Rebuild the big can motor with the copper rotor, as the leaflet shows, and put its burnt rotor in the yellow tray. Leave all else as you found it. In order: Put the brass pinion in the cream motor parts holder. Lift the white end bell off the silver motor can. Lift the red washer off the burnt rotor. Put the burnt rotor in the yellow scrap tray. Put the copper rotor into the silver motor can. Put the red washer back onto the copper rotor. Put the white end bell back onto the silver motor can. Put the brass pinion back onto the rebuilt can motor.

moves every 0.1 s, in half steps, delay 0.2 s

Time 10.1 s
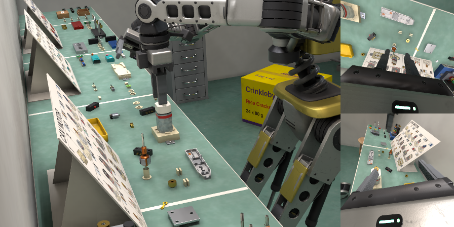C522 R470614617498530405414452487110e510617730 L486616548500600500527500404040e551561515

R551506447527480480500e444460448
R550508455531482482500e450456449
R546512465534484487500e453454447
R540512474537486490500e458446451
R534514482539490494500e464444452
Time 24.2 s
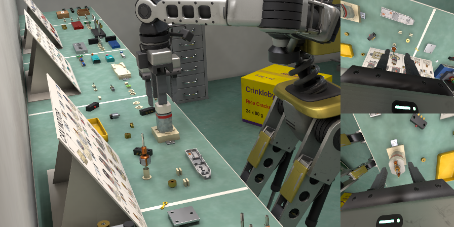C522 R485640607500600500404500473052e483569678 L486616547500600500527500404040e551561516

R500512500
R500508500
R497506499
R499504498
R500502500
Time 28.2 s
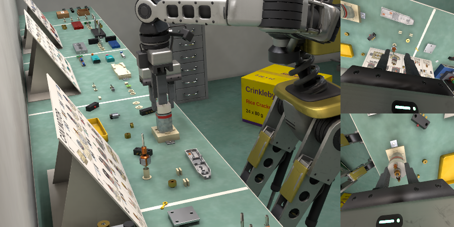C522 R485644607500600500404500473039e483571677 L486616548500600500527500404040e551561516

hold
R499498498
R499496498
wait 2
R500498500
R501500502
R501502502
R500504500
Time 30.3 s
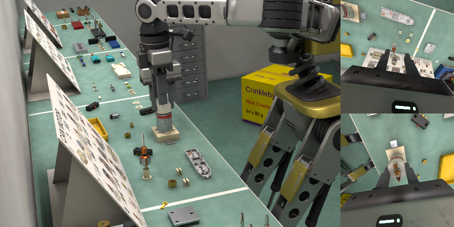C522 R485644607500600500404500473039e483571677 L486616548500600500527500404040e551561515

R500504500
R502502499
R500500500
R500498500
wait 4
R500496500
R500494500
hold
hold
hold
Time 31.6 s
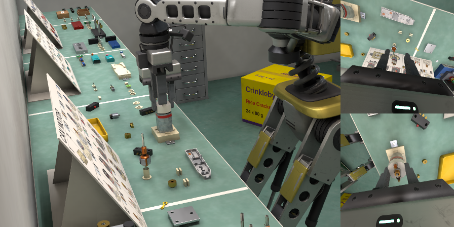C522 R485644607500600500404500473039e483571677 L486616547500600500527500404040e551561516

hold
hold
R500500500
hold
R501502502
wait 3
L505504497500490500500
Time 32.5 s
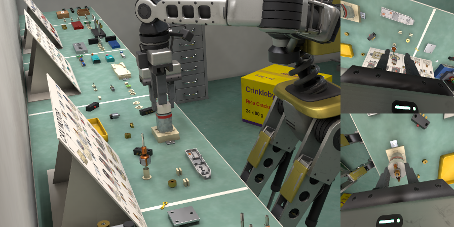C522 R485644607500600500404500473039e483571677 L486616547500600500527500404040e551561516

L510506493500480500505
L512508492500476500500
L513510494500474500500
L514510496501474497500
L515510497502474496500
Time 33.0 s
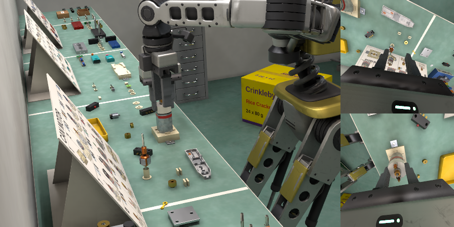C522 R485644607500600500404500473039e483571677 L488617546500600500540500409045e553562514

L516510499506474491500
L517512501508474487504
L518514502510474486500
L519516504511472488500
L517514508511472488500e507504496
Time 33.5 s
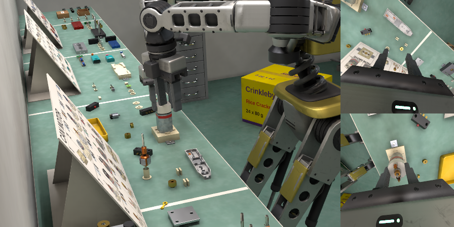C522 R485644607500600500404500473039e483571677 L492620546507600505562500421049e554563513

L515514509511472488500
L514514510512472490500
L515516512515472490505
L515516516515472490500
L515518519515472490500
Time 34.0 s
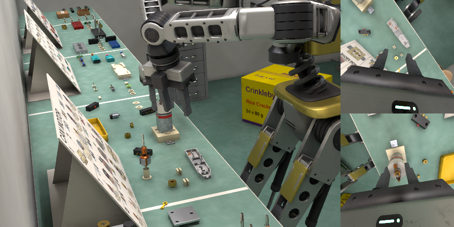C522 R485644607500600500404500473039e483571677 L497624548514597519580500440049e556566512

L511518521514472493500
L513518523516472492500
L511516524517472493500
L510516527517470493505
L509516525517470496500
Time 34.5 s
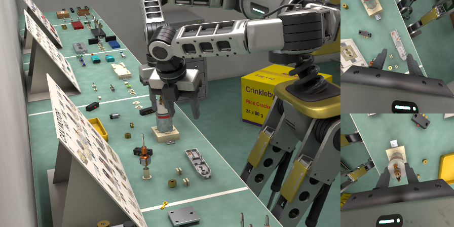C522 R485644607500600500404500473039e483571677 L500629554514592537593500464054e559570509

L508518526517470496500
L507520529518470498500e521512491
L505520533518472498500
L506518534519470500500
L505518533519470500506
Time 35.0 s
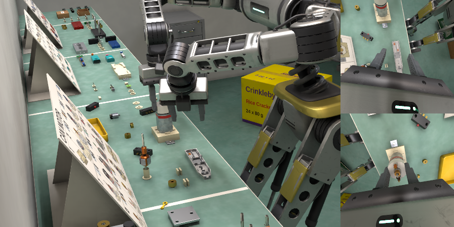C522 R485644607500600500404500473039e483571677 L502634561505584554600500491059e566575506

L502516532517470501500
L499514534518470502504
L500516536519472504500
L500518536518472505506
L498518537516470506500
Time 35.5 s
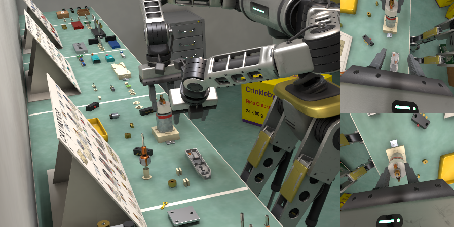C522 R485644607500600500404500473039e483571677 L503638571487573567598500519060e572579504

L497516535516470506503
L496514534516472506500
L493512533516472506500
L493510536515470509500e493498500
L494510538515472509503
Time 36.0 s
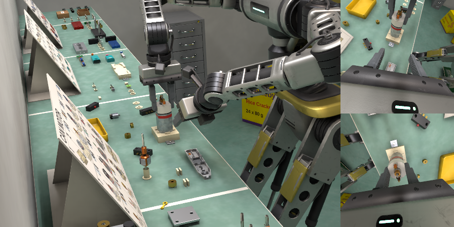C522 R485644607500600500404500473039e483571677 L502643580465562570589500545067e577583503

L494506535513478508500
L497504524510482508500e440440518
L495502515510484508500e461474514
L494508513507480507500e476508506
L494508520508476509503e474528508
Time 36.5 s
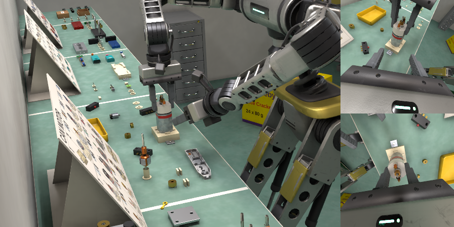C522 R485644607500600500404500473039e483572677 L501645589445550567578500563070e568576505

L495508525509472511500
Re500500500 L492508524510472512500e471550510
L490506525510474512500e476562511
L491504523510474512500e478568517
L493504522509474513500e480570518
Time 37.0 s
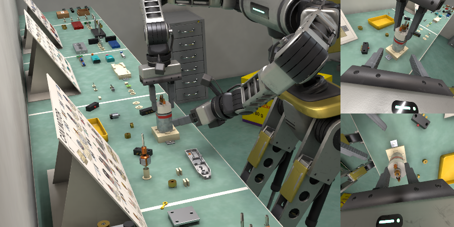C522 R485644607500600500404500473039e483571677 L499647595427538556561500579073e560583508

L492504520507476514503e487574520
L493504519507484514500
L493500519509492513500
L495498515507498510500
L498500508
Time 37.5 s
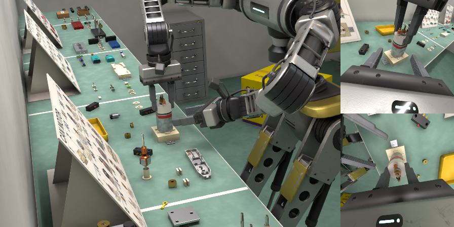C522 R485644607500600500404500473039e483571677 L496648600413525543544500590076e555601512

hold
L500500500
hold
L497500502
L492502505
L484506508
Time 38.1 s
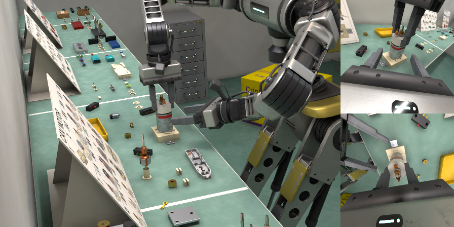C522 R485644607500600500404500473039e483571677 L496648602412521543544500590076e554604514

L479510511500500500503
L471512514
L463510520500500500489
L464510519
L472508516500500500489
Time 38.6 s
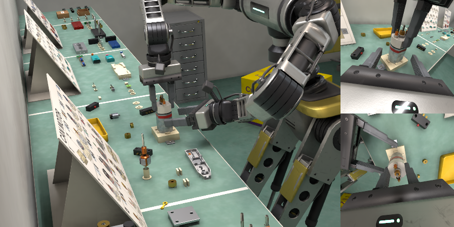C522 R485644607500600500404500473039e483571677 L490650605412521543544500590079e550606517

L479506509
L487504506
L492502503
L494502502
L494502502
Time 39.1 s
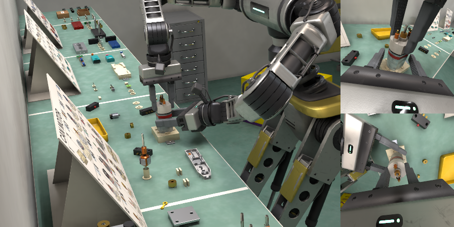C522 R485644607500600500404500473039e483571677 L484652608412521543544500590066e545607521

L496502501500500500503
hold
L500500500500500500497
hold
hold
